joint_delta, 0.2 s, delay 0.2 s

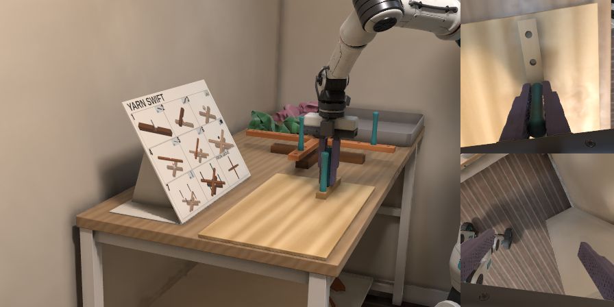R joints -10 121 23 99 122 -95 19, 386 -421 385, 0 0 -100, 0 -100 0, 128. L joints 41 102 -79 122 77 -54 -28, 249 464 45, 0 0 -100, -80 -59 0, 16. Torso joints 405. Base. Camera -950 1469 512, 83 -49 -25, -51 -86 2

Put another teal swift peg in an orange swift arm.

R501499500500500500500500 L519541537530546459478492
